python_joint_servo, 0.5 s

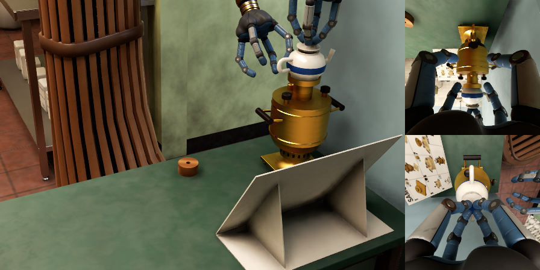R joints -64 66 81 78 -64 -93 -120, 712 67 417, 0 0 -100, -32 95 0, 10, tips 0 -16 180, 15 0 179, 0 14 179, -14 0 179. L joints 3 -24 -3 121 22 -54 -76, 541 144 269, 67 -32 -68, -14 84 -53, 95, tips 0 57 179, 57 0 178, 0 -57 179, -57 0 179. Torso joints 620. Base. Camera 1426 -1226 908, -56 67 -48, 76 65 3
right.servo_j([-1.117, 1.144, 1.416, 1.359, -1.119, -1.621, -2.097])
right.gripper.move(0.010)
right.move_thumb(0.000, -0.016, 0.180)
right.move_index(0.015, 0.000, 0.179)
right.move_middle(0.000, 0.014, 0.179)
right.move_ring(-0.014, 0.000, 0.179)
left.servo_j([0.044, -0.421, -0.051, 2.111, 0.376, -0.950, -1.324])
left.gripper.move(0.095)
left.move_thumb(0.000, 0.057, 0.179)
left.move_index(0.057, 0.000, 0.178)
left.move_middle(0.000, -0.057, 0.179)
left.move_ring(-0.057, 0.000, 0.179)
torso.move(0.620)
base.move(0.000, 0.000, 0.000)

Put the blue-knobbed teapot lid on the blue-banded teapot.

right.servo_j([-1.113, 1.135, 1.418, 1.350, -1.111, -1.612, -2.094])
right.gripper.move(0.000)
right.move_thumb(0.000, -0.003, 0.173)
right.move_index(-0.001, -0.004, 0.170)
right.move_middle(0.000, 0.000, 0.171)
right.move_ring(0.001, -0.003, 0.171)
left.move_middle(0.000, -0.058, 0.179)
